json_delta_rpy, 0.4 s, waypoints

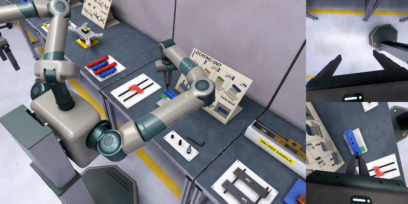R 618 -115 166, 4 -3 -100, -74 67 -5, 12. L 78 571 315, 0 0 -100, 0 -100 0, 128. Base. Camera -199 -664 1069, 53 43 -73, 63 -78 0

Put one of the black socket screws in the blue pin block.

{"right": {"position": {"x": -1.2, "y": -4.8, "z": -10.7}, "grip": 0.00}, "left": {"position": {"x": -0.2, "y": -0.1, "z": 0.1}}}
